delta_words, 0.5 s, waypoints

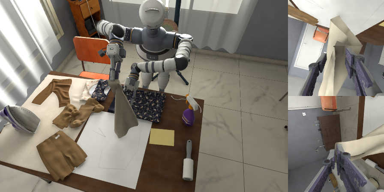R -157 599 582, -6 43 -90, 23 88 40, 2. L -132 872 646, -25 31 -92, 94 29 -16, 45. Camera 1064, -3 78 62, 100 3 0

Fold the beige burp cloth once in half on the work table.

R up 1 tipaway 0 close 2 L right 1 near 2 tipaway 0
